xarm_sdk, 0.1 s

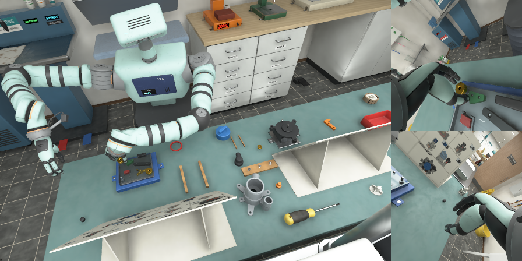R 528 -319 154, 0 0 -100, 99 17 0, 35, tips 12 16 105, 18 63 105, 3 63 106. L 457 -157 57, 0 0 -100, 50 86 0, 38, tips 13 -14 104, 18 -64 105, 3 -64 105. Base. Camera 973 164 738, -67 0 -74, 9 99 -8
right.set_servo_cartesian([528.1, -318.5, 153.8, -179.9, 0.0, 99.6])
right.set_gripper_position(371)
right.move_thumb(12.4, 15.5, 104.7)
right.move_index(17.9, 63.1, 105.2)
right.move_middle(3.3, 63.4, 105.6)
left.set_servo_cartesian([457.0, -156.5, 56.8, 179.9, 0.0, 149.7])
left.set_gripper_position(399)
left.move_thumb(13.1, -14.0, 104.5)
left.move_index(17.6, -64.4, 105.3)
left.move_middle(3.5, -64.3, 105.0)
base.move(0.0, 0.0, 0.0)

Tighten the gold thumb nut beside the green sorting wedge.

right.set_servo_cartesian([528.5, -318.7, 153.5, -179.8, 0.0, 99.6])
right.set_gripper_position(370)
right.move_thumb(12.5, 15.3, 104.7)
right.move_index(17.9, 63.2, 105.2)
right.move_middle(3.3, 63.5, 105.5)
left.set_servo_cartesian([458.1, -156.8, 56.5, 179.8, -0.1, 158.2])
left.set_gripper_position(401)
left.move_thumb(13.6, -14.3, 104.3)
left.move_index(17.8, -65.0, 105.3)
left.move_middle(3.6, -64.9, 105.1)
base.move(-0.2, 0.1, 0.0)
